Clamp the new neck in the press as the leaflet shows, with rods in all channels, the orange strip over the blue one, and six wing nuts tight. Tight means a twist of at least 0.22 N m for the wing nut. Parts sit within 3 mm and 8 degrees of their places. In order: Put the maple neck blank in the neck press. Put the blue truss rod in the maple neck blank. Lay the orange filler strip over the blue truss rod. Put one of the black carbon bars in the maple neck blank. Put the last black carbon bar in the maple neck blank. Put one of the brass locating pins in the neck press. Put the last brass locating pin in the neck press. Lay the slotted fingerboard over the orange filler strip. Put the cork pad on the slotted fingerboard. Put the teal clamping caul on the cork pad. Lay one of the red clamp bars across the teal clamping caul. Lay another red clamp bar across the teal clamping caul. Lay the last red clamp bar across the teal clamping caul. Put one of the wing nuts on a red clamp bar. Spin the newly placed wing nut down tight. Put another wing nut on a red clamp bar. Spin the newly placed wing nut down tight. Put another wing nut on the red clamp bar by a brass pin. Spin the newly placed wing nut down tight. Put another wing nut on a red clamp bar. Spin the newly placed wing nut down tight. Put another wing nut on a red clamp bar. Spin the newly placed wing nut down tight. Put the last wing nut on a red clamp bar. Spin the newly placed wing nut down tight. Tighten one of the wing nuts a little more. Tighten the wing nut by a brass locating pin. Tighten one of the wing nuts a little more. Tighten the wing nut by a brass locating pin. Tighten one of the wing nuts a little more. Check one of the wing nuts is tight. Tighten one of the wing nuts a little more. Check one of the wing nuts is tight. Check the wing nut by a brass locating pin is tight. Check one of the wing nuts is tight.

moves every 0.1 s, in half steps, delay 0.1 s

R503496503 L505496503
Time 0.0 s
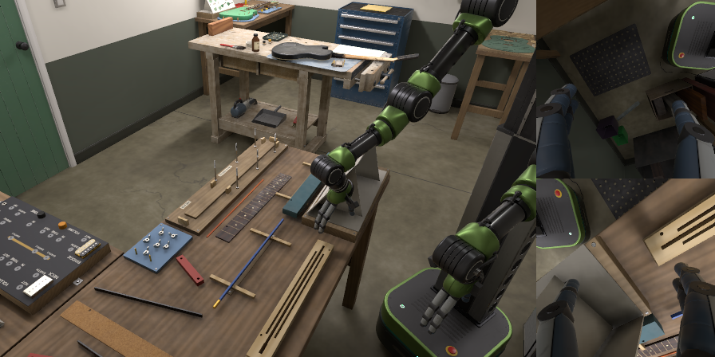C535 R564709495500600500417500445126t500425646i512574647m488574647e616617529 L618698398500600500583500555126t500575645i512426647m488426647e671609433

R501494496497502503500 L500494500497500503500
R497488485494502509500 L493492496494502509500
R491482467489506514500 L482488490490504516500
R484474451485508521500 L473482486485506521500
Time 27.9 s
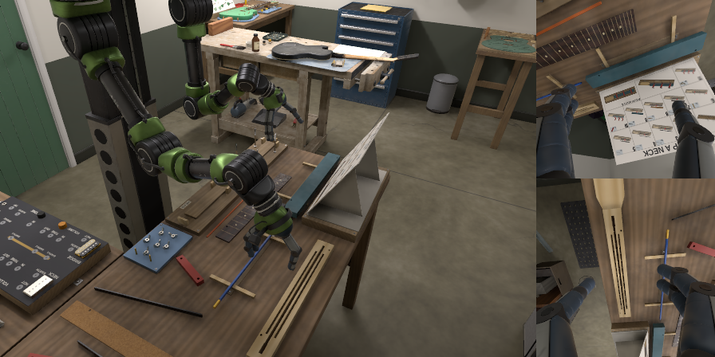C535 R510669413500600500412500547085t500448645i512551647m488551647e432637477 L522664569537591479577482561126t500575645i512426647m488426647e435664618

R500552502e502552498 L500552502e503554497
R498554502e502552500 L499554504e502554498
R498550502e502552500 L499552504e503554497
R498552502e502552500 L498554502e502554498
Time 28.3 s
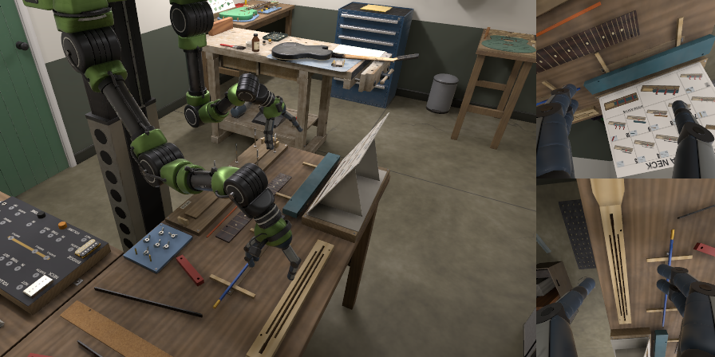C535 R510678413500600500412500547085t500448645i512551647m488551647e432646477 L523673569537591479577482561126t500575645i512426647m488426647e435673618

R498550502e502552500 L498552502e503554497
R500550502e502552500 L498552502e503554497
R500546502e502552498 L500546502e506554493
R500534502e504546499 L500536502e510550492
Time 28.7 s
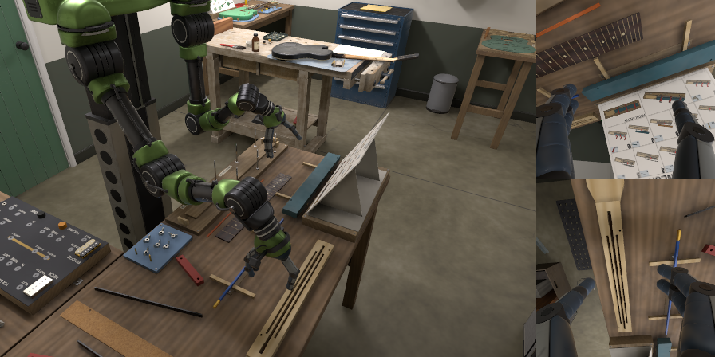C535 R510687413500600500412500547085t500448645i512551647m488551647e432655477 L522682569537591480577482561126t500575645i512426647m488426647e435682618

R497520503
L498508502
hold
hold
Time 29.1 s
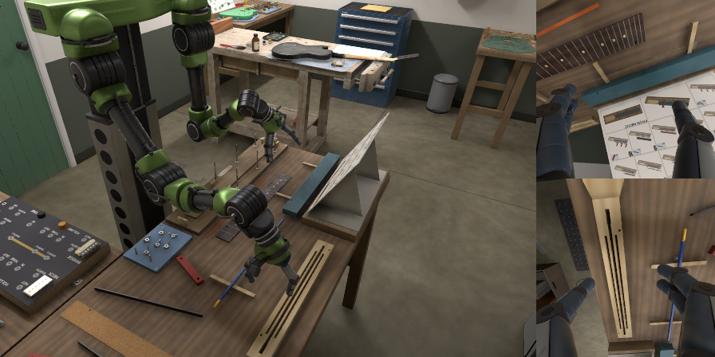C535 R510692413500600500412500547085t500448645i512551647m488551647e432661477 L523686569537591479578482561126t500575645i512426647m488426647e436689617

R500500502
hold
hold
R504508499 L500500502
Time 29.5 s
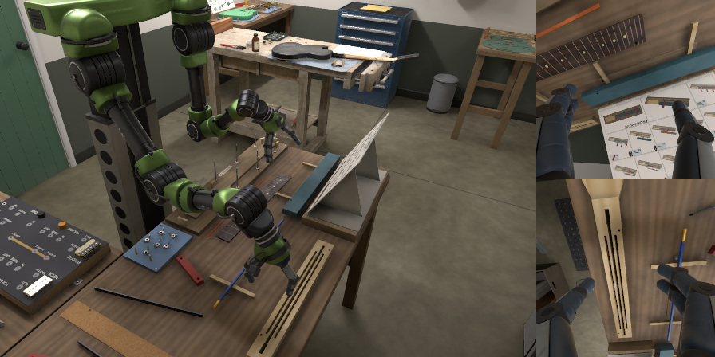C535 R510692413500600500412500547085t500448645i512551647m488551647e432661477 L522687569537591479577482561126t500575645i512426647m488426647e436689618

R507518495
R514532493
R517544489
R521554488
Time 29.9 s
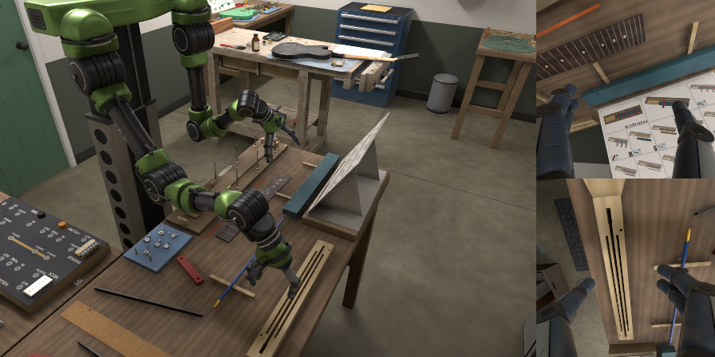C535 R511695412500600500412500547085t500448645i512551647m488551647e433660476 L522687569537591479578482561126t500575645i512426647m488426647e436689618

R523562489
R520566492498502498500
R514568493
R509568496
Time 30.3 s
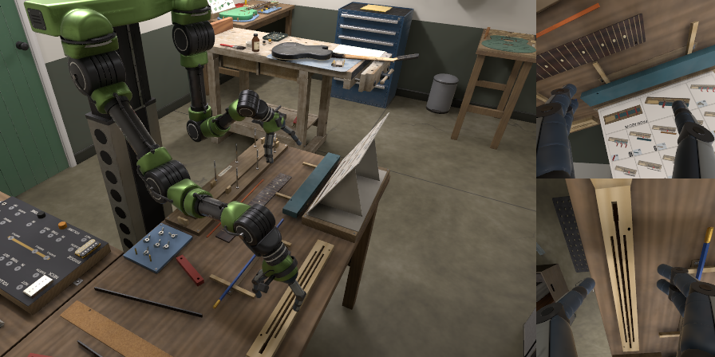C535 R515705410500600500412500547086t500448645i512551647m488551647e435658475 L522687569537591479577482561126t500575645i512426647m488426647e436689618

R504568499
R500568500
R498564502
R498552502
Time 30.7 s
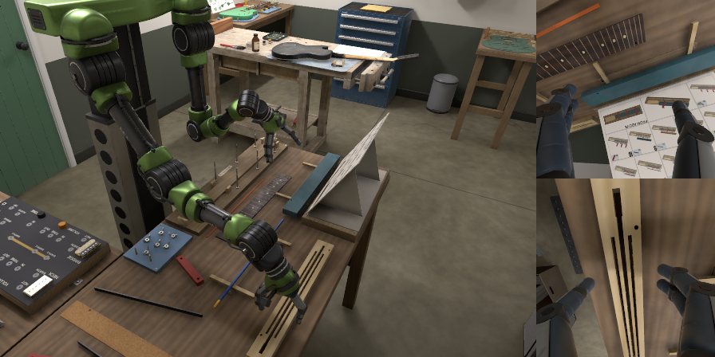C535 R516717409500600500412500548086t500448645i512551647m488551647e435657475 L522687569537591479577482561126t500575645i512426647m488426647e436689618

R498540502
R498524502500500500500
hold
hold
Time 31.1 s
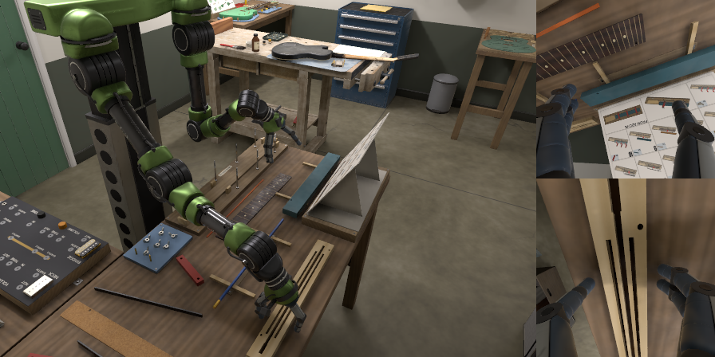C535 R516725409500600500412500548086t500448645i512551647m488551647e436656474 L522687569537591479578482561126t500575645i512426647m488426647e436689618

hold
hold
R499496504t500506500i500495500m500495500
hold
hold
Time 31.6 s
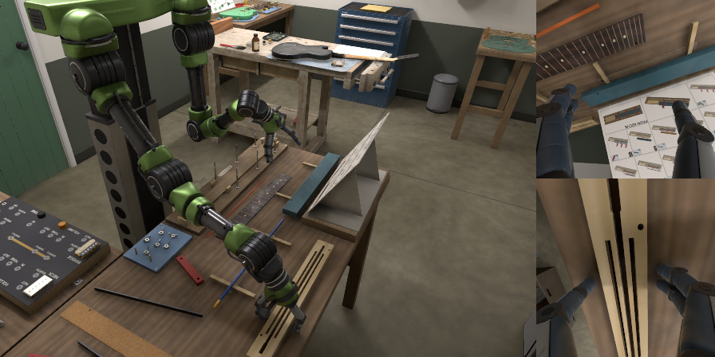C535 R516725409500600500412500548081t500451645i512549647m488549647e436656474 L522687569537591479578482561126t500575645i512426647m488426647e436689618

R497498503t500505500i500495500m500495500
Rt500505500i500495500m500495500
Rt500505500i500495500m500495500
Rt500505500i500495500m500495500
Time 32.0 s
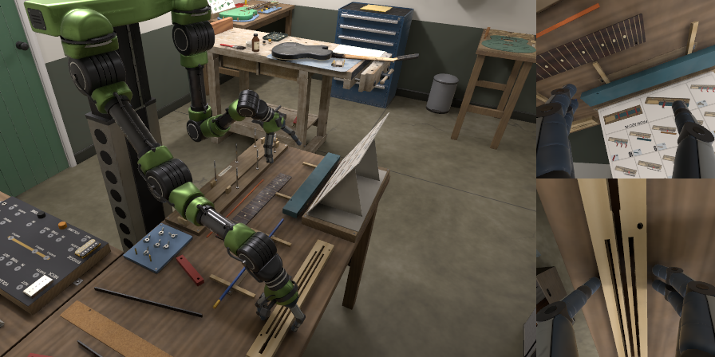C535 R516725409500600500412500548070t500457645i512544647m488543647e436656474 L522687569537591479578482561126t500575645i512426647m488426647e436689618

Rt500505500i500495500m500495500
Rt500505500i500495500m500495500
R497494503t500505500i500495500m500495500
R497490503t500499500i500495500m500495500
